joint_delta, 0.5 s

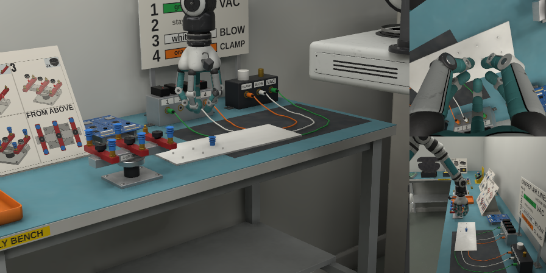R joints -26 34 112 2 34 18, 499 216 1007, 0 1 -100, 99 11 0, 28, tips 0 -22 147, 21 -7 147, 13 17 146, -13 18 147, -21 -7 146. Torso joints 833. Camera -722 1301 1399, 71 -64 -28, -67 -74 -3

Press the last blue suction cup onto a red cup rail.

R575563483494453417499i500501499m500500499r500500500l500500500
